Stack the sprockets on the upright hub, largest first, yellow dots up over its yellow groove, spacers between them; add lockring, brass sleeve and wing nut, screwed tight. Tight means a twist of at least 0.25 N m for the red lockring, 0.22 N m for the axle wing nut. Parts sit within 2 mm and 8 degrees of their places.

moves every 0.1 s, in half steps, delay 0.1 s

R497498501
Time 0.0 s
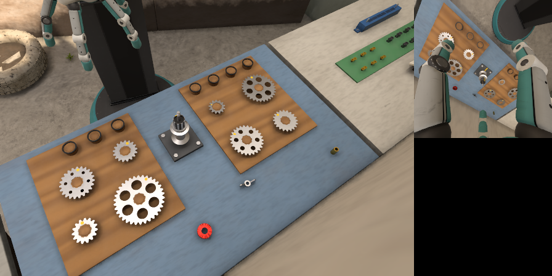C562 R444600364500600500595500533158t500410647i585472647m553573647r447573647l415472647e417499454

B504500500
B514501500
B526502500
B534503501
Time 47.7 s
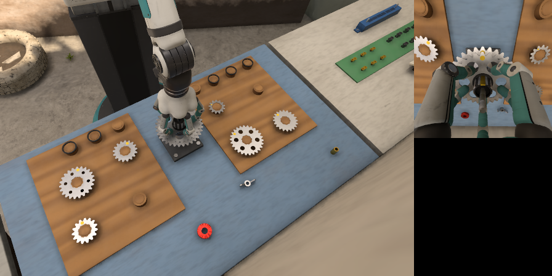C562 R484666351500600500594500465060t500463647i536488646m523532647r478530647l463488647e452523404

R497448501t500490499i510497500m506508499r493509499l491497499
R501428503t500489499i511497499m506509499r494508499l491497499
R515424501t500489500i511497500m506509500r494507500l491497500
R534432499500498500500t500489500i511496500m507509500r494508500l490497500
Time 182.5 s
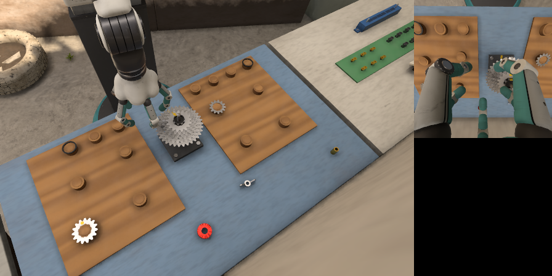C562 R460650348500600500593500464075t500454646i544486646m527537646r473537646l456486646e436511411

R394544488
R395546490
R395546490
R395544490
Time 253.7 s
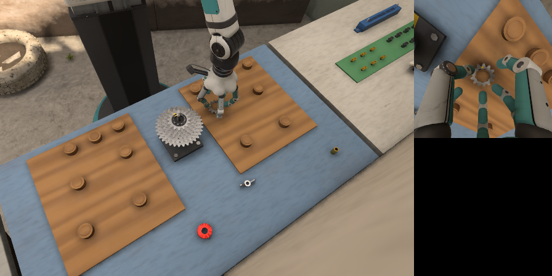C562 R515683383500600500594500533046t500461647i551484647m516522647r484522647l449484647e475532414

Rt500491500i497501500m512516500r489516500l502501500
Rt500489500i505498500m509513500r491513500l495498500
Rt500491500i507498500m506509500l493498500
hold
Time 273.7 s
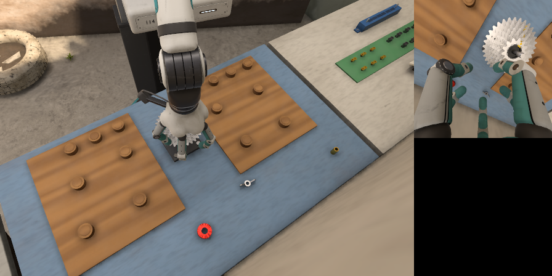C562 R491652327500600501597500525072t500456647i542486647m526535647r474535647l458486647e474524403

R522552412496466499500
R522554412498462499500
R522554412498460499500
R522554412498462499500
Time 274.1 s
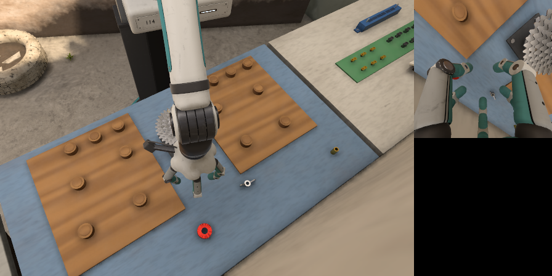C562 R496663308500600501588500548072t500456647i542486647m526535647r474535647l458486647e479538386

R522552412498464499500
R521554414496468499500
R517556426496476499500
R514556441498484499500
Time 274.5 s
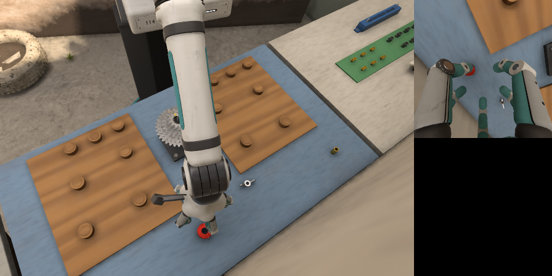C562 R502675289500600501572499569072t500456647i542486647m526535647r474535647l458486647e482558372

R508546465498490499500
R503532484
R499512496
hold
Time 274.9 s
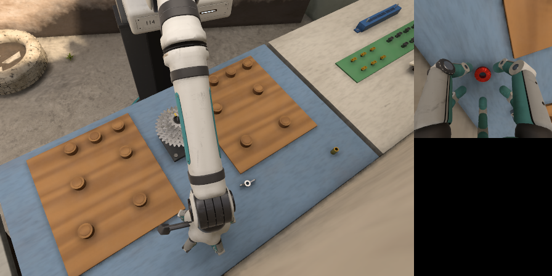C562 R504685280500600501566499575072t500456647i542486647m526535647r474535647l458486647e484572366

R497498501
hold
hold
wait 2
R499520502t500504500i496502500m497496500r503497500l503501500
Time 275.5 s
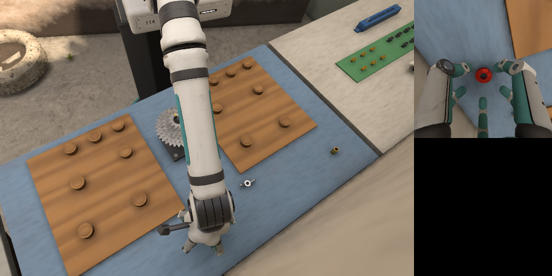C562 R504685279500600500567500575072t500456647i542486647m526535647r474535647l458486647e484572366

R499540504t500507500i493503500m495494500r505494500l507502500
R499542504t500510500i490503500m494492500r506492500l510503500
R499526502t500511500i489503500m493491500r507491500l511504500
R499514502t500511500i489504500m493490500r507490500l511504500
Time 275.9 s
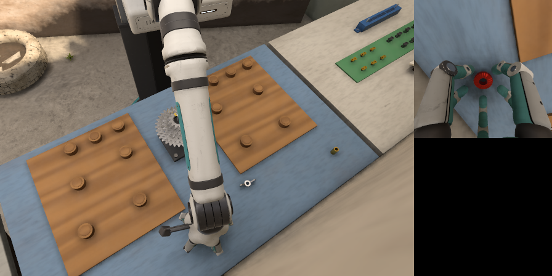C562 R504692280500600500567500575059t500462647i536489647m522530647r478531647l464488647e484576365

Rt500511500i489504500m495493500r507491500l511504500
Rt500505500i494502500m496495500r503495500l505502500
Rt500501499i498501499m498498499r501498499l503501499
Rt500506497i491503495m494492495r505492495l507502496
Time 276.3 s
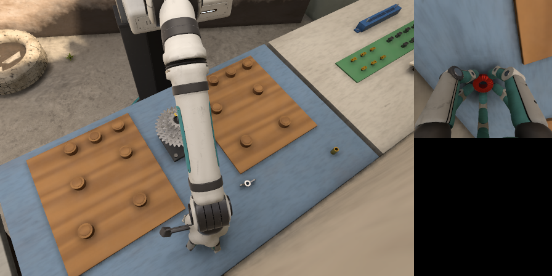C562 R504694280500600500567500575039t500473648i526492648m516523648r484523648l474492647e484578365

Rt500511495i484505492m490486492r510487492l514504493
Rt500514494i480506490m488483490r512483490l518506491
Rr512485491l518506491
Rm490484491
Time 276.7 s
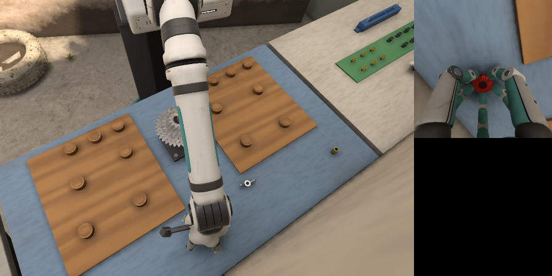C562 R504694280500600500567500575036t500473647i525492647m515521647r484521646l475491646e484578365

Ri482505491
Rl517507491
hold
R497496501
R497488501
R499474504
R496450511
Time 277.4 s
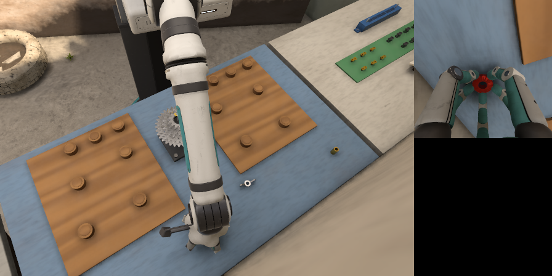C562 R504693280500600500567500575036t500474647i525492647m515521647r484521646l475492646e484577365

R494430523500498500500
R485422548500492500500
R479424573500486500500
R476428587500480500500
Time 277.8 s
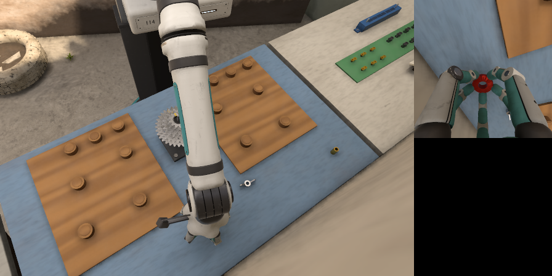C562 R503681285500600500565500576036t500474647i525492647m515521647r484521646l475492646e483563370

R474432593502476501500
R474434593502472501500t500514493i481504491m491484491r513486491
R474436593502468501500
R473436595502466501500
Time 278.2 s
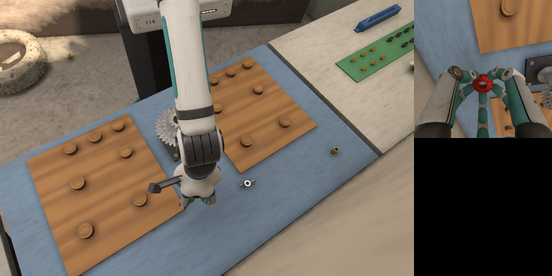C562 R498666304500600499551501586036t500474647i525492647m515521647r484521646l475492646e479541383

R473436595502466501500
R471436594502466501500
R471440594502468501500
R472450598502472501500
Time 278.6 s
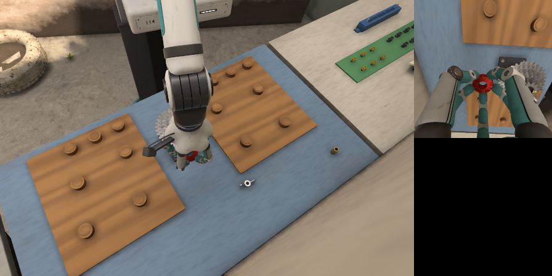C562 R492653323500600499528501596036t500474646i525492647m515521647r485521646l475492646e475525401

R471464602502474501500
R472484598502480501500
R477502583502486501500
R483516554
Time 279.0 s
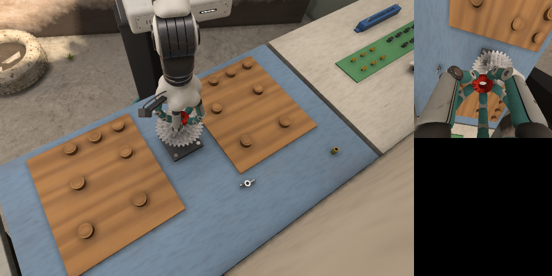C562 R486645344500600499510501600036t500474646i525492647m515521647r485521646l475492646e471516420

R491520525
R497514508
hold
R497500501
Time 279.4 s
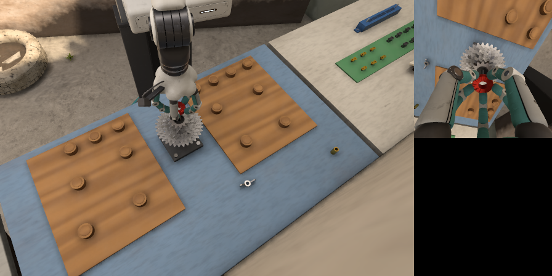C562 R484649352500600500507500600036t500474646i525492647m515521647r485521646l475492646e470515423

hold
R497498501
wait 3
R498508499
R498520499
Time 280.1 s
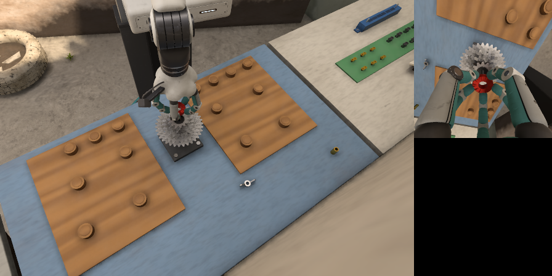C562 R484649352500600500507500600036t500474646i525492647m515521647r485521646l475492646e470515423

R497528501
R499530502m489485491r511485491l517505491
R499526502
R497522501
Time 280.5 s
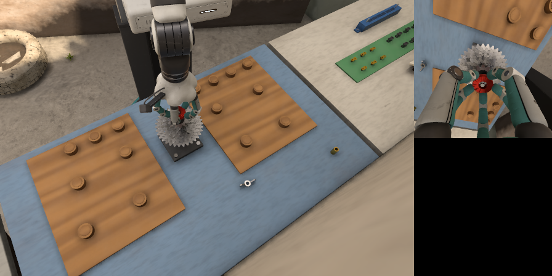C562 R484654351500600500507500600036t500474646i525492647m515521647r485521646l475492646e471517419

R497516501
R497512501
R499508502
R499504504501506498500
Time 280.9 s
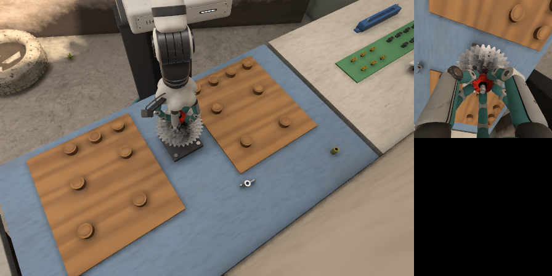C562 R484658351500600500507500600036t500474646i525492647m515521647r485521646l475492646e471518416

R497502503501542498500
R497500501500582500500
R499498502500604500500
R497498501500606500500
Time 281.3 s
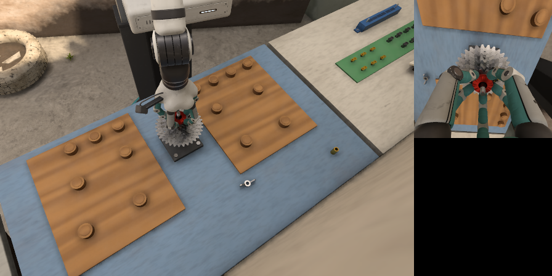C562 R484659351500600500536500593036t500474646i524492647m515521647r485521646l475492646e471518415

R497498501500606500500
R497498501500606500500
R497498501500608500500
R497498501500608500500
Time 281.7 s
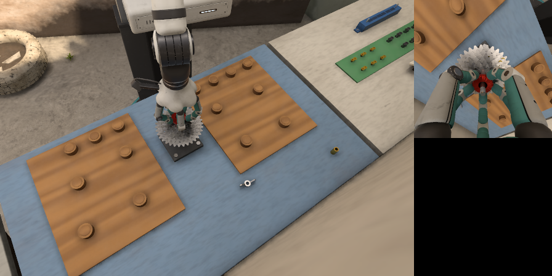C562 R484659351500600500591500541036t500474646i524492647m515521647r485521646l475492646e472518415

R497498501500606500500
R497498503500606500500
R497498503500606500500
R497498503500606500500
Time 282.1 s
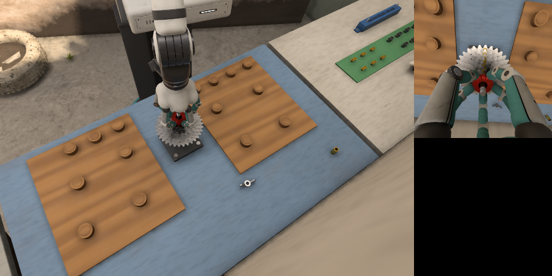C562 R485659351500600500593500464036t500474646i524492647m515521647r485521646l475492646e472518415

R497498503500606500500
R497498503500606500500
R497498503500608500500
R497498503500608500500
